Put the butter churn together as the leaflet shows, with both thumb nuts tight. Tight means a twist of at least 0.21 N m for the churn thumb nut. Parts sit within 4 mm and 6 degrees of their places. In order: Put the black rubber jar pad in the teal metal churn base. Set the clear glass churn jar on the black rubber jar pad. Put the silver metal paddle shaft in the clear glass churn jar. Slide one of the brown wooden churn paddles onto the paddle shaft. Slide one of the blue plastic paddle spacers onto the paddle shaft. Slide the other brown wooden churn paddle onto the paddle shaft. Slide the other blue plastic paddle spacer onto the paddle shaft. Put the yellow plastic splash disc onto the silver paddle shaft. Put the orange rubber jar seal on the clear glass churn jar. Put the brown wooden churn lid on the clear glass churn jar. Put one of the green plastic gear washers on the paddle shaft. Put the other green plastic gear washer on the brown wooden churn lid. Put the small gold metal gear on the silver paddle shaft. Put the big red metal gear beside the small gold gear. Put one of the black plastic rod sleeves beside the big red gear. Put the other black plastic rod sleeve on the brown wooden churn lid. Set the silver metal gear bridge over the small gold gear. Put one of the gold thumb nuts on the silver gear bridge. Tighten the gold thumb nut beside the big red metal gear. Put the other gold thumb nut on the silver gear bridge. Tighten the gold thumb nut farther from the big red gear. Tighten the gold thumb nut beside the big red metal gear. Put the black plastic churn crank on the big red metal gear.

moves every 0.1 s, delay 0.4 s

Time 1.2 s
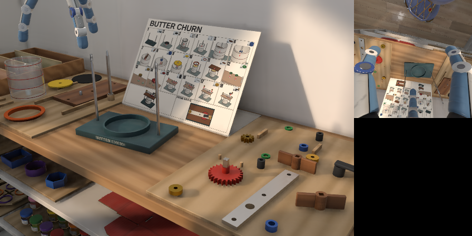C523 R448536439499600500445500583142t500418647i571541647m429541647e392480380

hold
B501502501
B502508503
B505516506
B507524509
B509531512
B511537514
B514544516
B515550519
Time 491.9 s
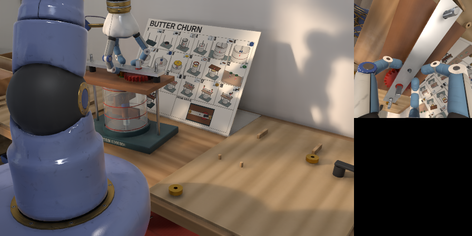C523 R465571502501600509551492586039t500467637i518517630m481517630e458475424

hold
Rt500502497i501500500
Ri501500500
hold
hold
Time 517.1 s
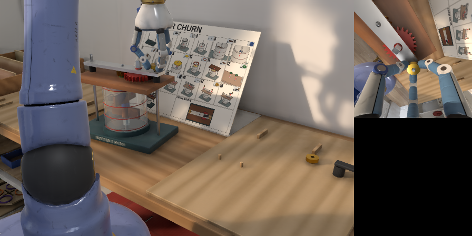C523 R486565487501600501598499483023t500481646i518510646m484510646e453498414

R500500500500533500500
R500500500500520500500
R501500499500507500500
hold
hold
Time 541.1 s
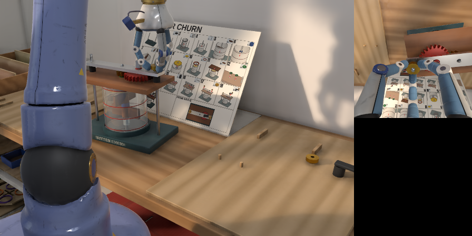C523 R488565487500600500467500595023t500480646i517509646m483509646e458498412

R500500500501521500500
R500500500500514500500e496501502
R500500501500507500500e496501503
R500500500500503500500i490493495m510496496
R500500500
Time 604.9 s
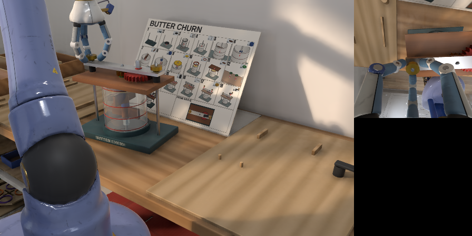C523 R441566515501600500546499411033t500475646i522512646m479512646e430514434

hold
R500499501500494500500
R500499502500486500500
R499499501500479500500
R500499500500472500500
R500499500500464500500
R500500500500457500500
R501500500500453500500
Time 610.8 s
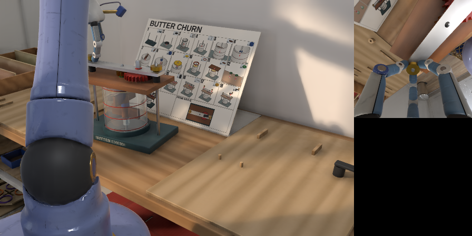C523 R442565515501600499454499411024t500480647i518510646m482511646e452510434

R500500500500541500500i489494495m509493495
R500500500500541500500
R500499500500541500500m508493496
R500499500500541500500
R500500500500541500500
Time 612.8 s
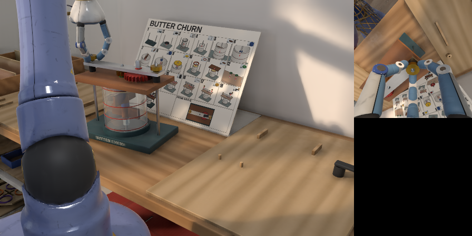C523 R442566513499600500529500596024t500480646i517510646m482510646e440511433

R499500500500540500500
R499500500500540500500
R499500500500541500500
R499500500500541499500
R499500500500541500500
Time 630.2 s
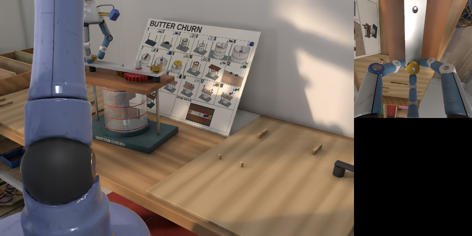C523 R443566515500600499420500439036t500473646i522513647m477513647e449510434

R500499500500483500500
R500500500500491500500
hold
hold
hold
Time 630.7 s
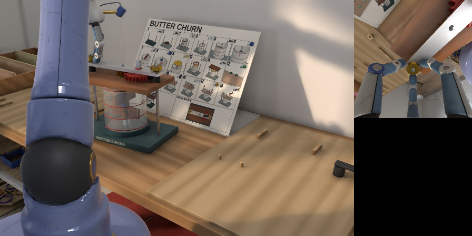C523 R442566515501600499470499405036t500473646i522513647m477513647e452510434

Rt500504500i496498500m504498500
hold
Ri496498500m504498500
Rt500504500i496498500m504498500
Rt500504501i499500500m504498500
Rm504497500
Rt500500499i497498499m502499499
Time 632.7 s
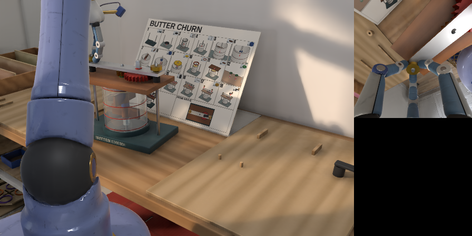C523 R442566515501600499475499403024t500480646i518510646m483510646e452510434

R500499500500508500500
R500499500500515500500
R500499500501522500500e494499499
R500499500501529500500e493499498
R500499500500535500500e494500500
R500499500500538500500
R501499500500540500500
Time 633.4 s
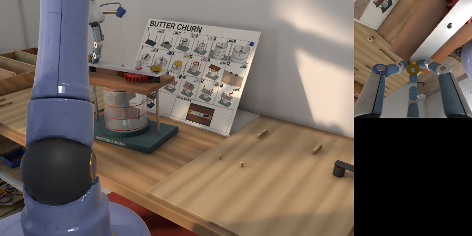C523 R442566515501600499459499409024t500480646i518510647m484510646e452510434

R500499500500541500500m509492495
R500499499500541500500
R500499499500540500500
R501499500500540500500
R501499500500541500500
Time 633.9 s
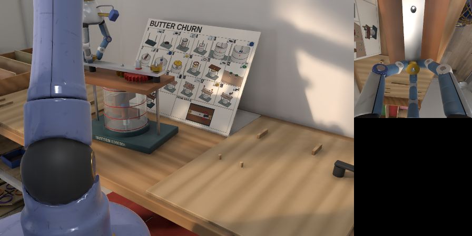C523 R443566515500600499410500456024t500480646i518510647m484510646e449509433

R501499499500541500500
R501499499500541500500
R500499499500541500500
R500499499500541500500e492501500
R500499499500541500500e491501500
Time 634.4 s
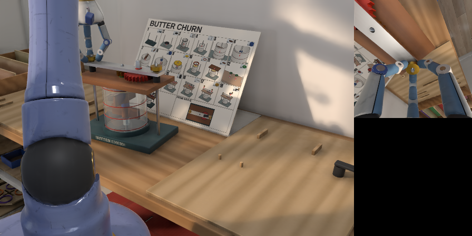C523 R443566514500600500405500531024t500480646i518509647m483510646e446510433

R500499499500541500500
R500499499500541500500
R500499499500541500500
R500499499500541500500
R500499499500540500500
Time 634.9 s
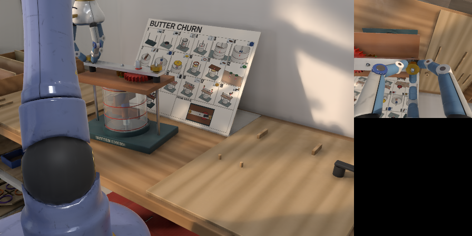C523 R443566514499600500447500585023t500480646i517510646m483510646e443510433

R499499499500540500500
R499500499500541500500
R499500499500541500500
R499499499500541500500t500508497i489496495m509492495
R499500500500541500500i486499495m508490495e491502500
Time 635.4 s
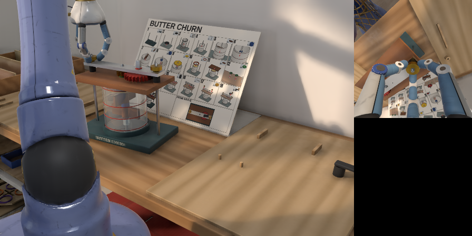C523 R442566513500600500529500596023t500480646i517510647m483510646e440511433

R500500500500541500500e490503500
R500500500500541500500
R500500499500541500500i488499495m511492494
R500500499500541500500
R500500499500541500500
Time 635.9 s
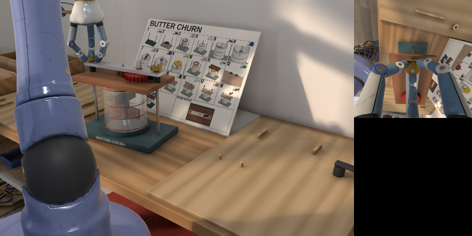C523 R441566514500600501588500548023t500481646i518507646m482509647e437511434

R500499499500541500500
R500499499500540500500i487500495
R500500499500539500500
R499500499500537500500
R499500499500532500500
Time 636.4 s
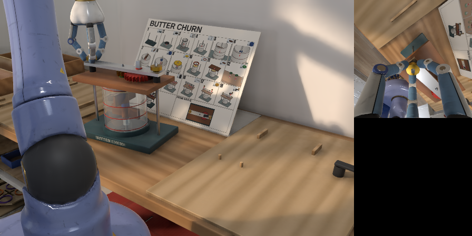C523 R441566514501600500596500473023t500481646i518508646m481509646e434513434

R499500499500525500500
R499499499500518500500i487500495m512493494
R499499499500511500500
R499500499500505500500
hold
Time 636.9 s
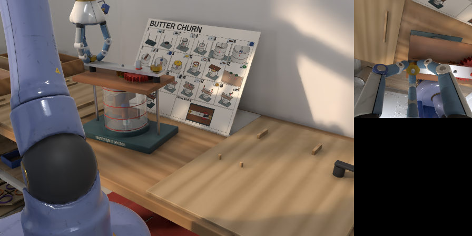C523 R441566515501600500562500421023t500481646i517509646m481509646e431514435

hold
Rt500504498i491499497m510495496
Rt500501499i497500499m503498499
Rt500499500i501500500m499500500
Rt500499500i501501500m499501500
Rt500498500i501502500m498501500
Rt500498500i501502500m498501500
Rt500497500i502503500m497502500
Ri502503500
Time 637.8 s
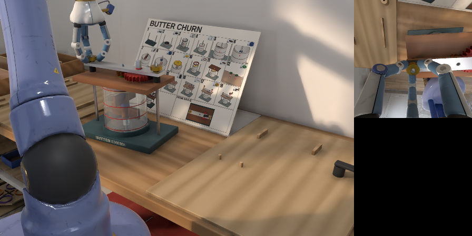C523 R441566515501600500545499411025t500480646i518509646m481509647e430514435

Ri502503500
hold
hold
hold
R500499500500494500500i501501500e498501500
R500499500500486500500e499501500
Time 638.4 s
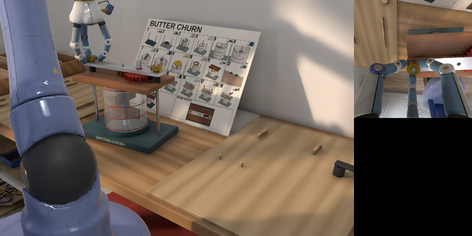C523 R441566515501600500546499411033t500476646i522512646m477511647e430514435

R500500500500478500500t500499500
R500500500500472500500m500501500
R501499500500464500500t500498501
R501499500500457500500i500500501m500501500
R500500499500453500500m500501500
R500500499500451500500
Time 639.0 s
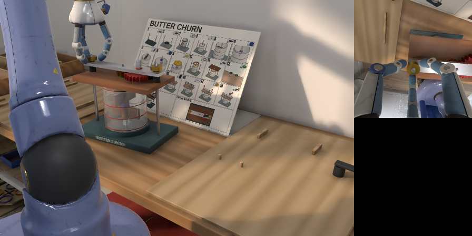C523 R441566515501600500558499419034t500476646i522513646m477512647e430514435

R500499500500450501500
R501499501500450500500
R502500502500450500500m504503499
R503500502500450500500m508509500e505499500
R504499502501450500500m510514500e505499500
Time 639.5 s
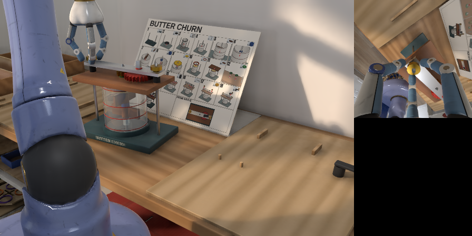C523 R440566514501600501600499491037t500474647i523513647m474511647e434512434

R502500501500450500500m506509500e506498500
R500500499500450500500m500501500e507498500
R500500500500450500500e507498500
R500500500500450500500m498498500e507499500
R500500500500450500500e506499500
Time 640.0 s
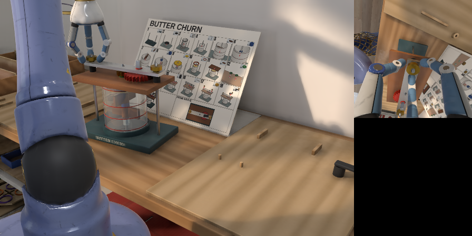C523 R441566513500600501573500569036t500474647i523513647m476510646e438511433

R500499500500450500500
R500499500500450500500
R502500501500450500500
R506500503500450500500
R507501505501449499500t500504499m502499500
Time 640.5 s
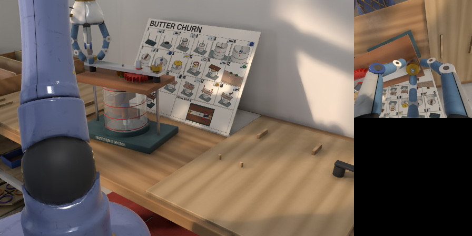C523 R443566513499600500477500597036t500474647i523513647m477513646e442510433

R501501501501449500500
R498500499500449500500
R500500500500450500500
R500500500500450500500t500499500
R500500499500450500500e503499500
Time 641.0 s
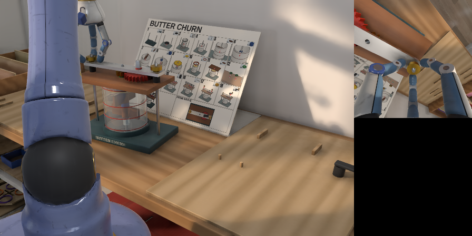C523 R443566514499600499412500547037t500473647i523513647m476513647e446510433

R500500500500452500500
R500499500500455500500
R501499500500460500500
R501500500500467500500
R501500501501476500500i501495499
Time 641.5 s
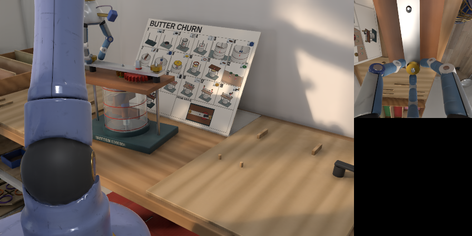C523 R443566515500600499415500447037t500474647i523513647m477513647e449509434

R502500501501484500500i502492499
R502500501500491500500i503489499
Ri505487499
Ri505486499
Ri505485499
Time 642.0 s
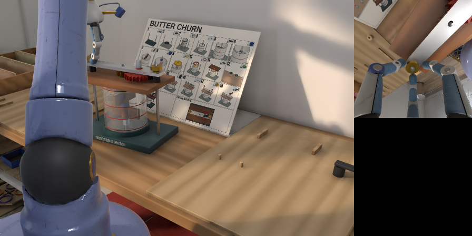C523 R441566515500600499467499405039t500473647i520521647m477513647e451509434

Ri506484499
Rt500503500i503486499m503498500
Rt500505500i500488500m505497500
Rt500505500i499489500
Rt500500499m505497500
R503500502t500499499i498488499m505497499
Ri498487499m505497499
Ri498487499m505497500
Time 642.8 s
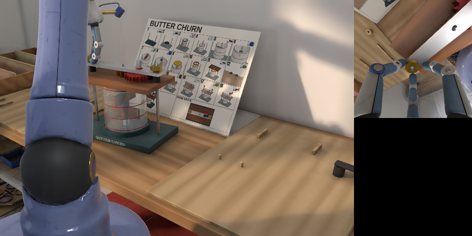C523 R441566515500600499475499403036t500475647i519521647m479512647e452509434

Ri497487499m500501500
Ri497487499
Rm500500499
Ri496486498
Ri496486498
Ri495485498
hold
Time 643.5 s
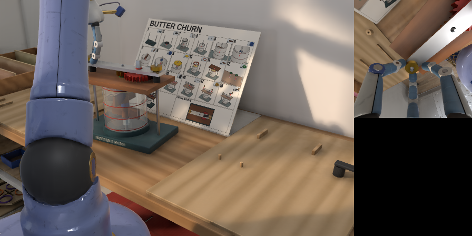C523 R442566515500600499475499403031t500474646i516521648m484509647e452509434

Ri495485498
Ri494484498
Ri494484497
R501501503501501500500i493484497
R501501503501506500500i492483497
R501500503501512500500
R501500503501520500500i494484496
R501501503501526499500t500506498i490482491m508495496
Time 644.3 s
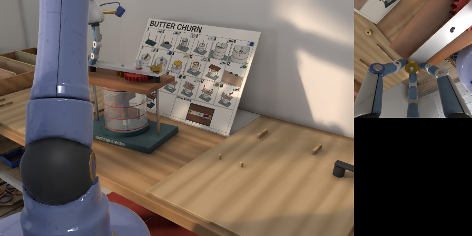C523 R442566514500600498475499403029t500474646i512520650m484509647e452509434

R501501503501533499500t500511496i483479486m515491492
R501500503501538500500t500515494i478477482m519488488
R502500503501540500500m517488489
R502500502500540500500i480479484m516488490
R503499502500536500500i482479485
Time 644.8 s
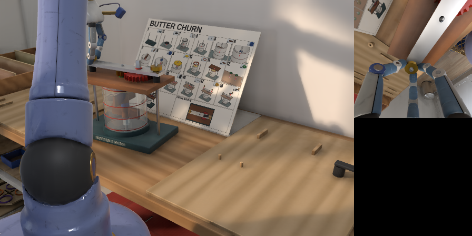C523 R442566514500600499450499413025t500475646i509516650m484510647e451509433

R503500501500531500500e493501500
R503500501500524499500m514487491
R503499501500517499500
R504500501501510500500
R504500500
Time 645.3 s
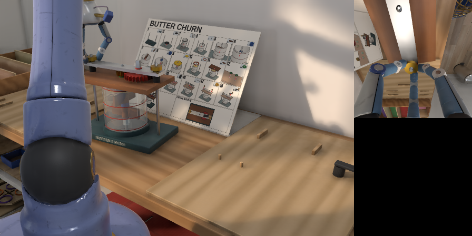C523 R442566515499600499405499470020t500477646i507514648m488510645e449509433

hold
Ri480481485m513486490
R504500500500502499500
R504500500500507499500
R504500500501512500500
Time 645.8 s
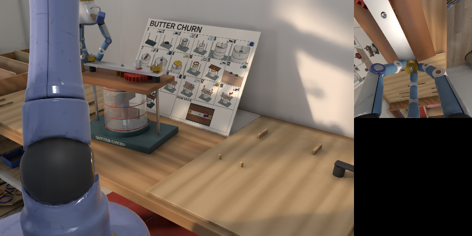C523 R442566515499600499401499489021t500476646i508513648m488510646e447510433

R504500500501517500500
R504500500500521499500
R504500500500520499500i479482485m513485490
R504500500501516499500
R504501500501510499500i476484484m516486489
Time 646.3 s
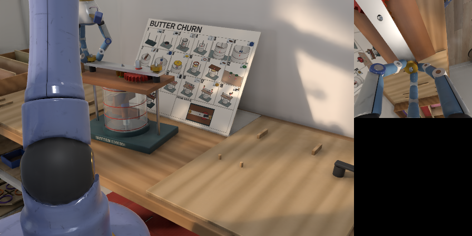C523 R442566515499600499400499500021t500476646i509513649m487510646e447510433

hold
Ri475486484m518487489
hold
Rt500511495i480490489m514490492
R504500501t500503499i493496497m505496498
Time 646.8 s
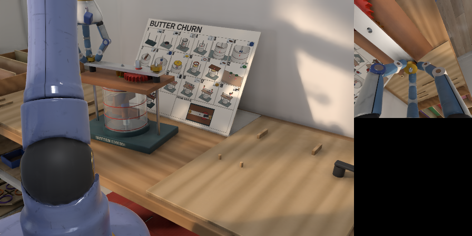C523 R442566514499600499403499524022t500476646i511511649m484508646e446510433

Rt500499500i501500500m499500500
Rt500498500m499500500
Rt500497500i502500499m498500499
Rt500497500m498499499
Ri502499499m498500499
Rt500501500m498500500
Rt500499500i503499499m497501500
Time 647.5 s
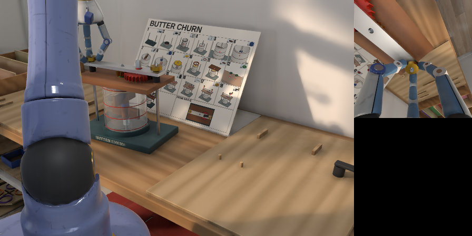C523 R443566514499600499403499524026t500476646i513514650m483511647e446510433

R500499500500500500500t500500501i507499498m497502500
R500498500t500500501i511500497
Ri507500498
R500499500i503500500
hold
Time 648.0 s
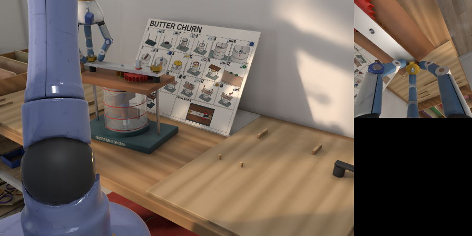C523 R443566514500600500403500525031t500474646i516514648m479511646e446510433

hold
Ri499500500
hold
Rt500503500i497498500m502499500
Rt500506500i495497500m504498500
R500501500
Rt500506500i495497500m504498500
Rt500501500i495497500m504498500
Ri499500499m504498500
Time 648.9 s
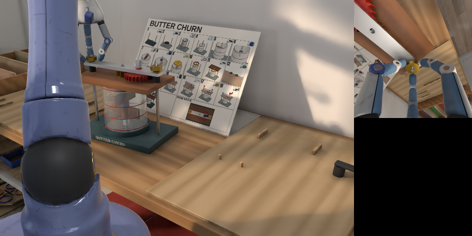C523 R443565514500600499403500525035t500474647i523513647m478512646e446510433

Rt500505498i495497497m504498498
Rt500512496i488493494m510494495
Rt500516493i483490491m516491491
Rt500513494i486491493m512493493
hold
Rt500512495
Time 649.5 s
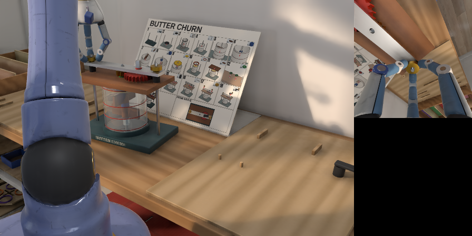C523 R443566514500600499403500525025t500479647i518510647m482510647e446510433

hold
R500500500500501500500
R500500500500504500500
R500500500500508500500
R500500500500512500500
R500500500500514500500i487491493m511491494
R500500500500513500500
R500499500500510500500
hold
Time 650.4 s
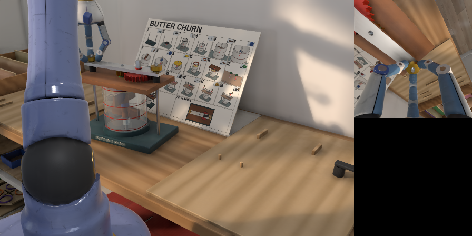C523 R443566514500600499404500529023t500481647i517510646m483510646e446510433

hold
R500500500500505500500
R500500500500509500500
R500500500501512500500
R500500500501514500500
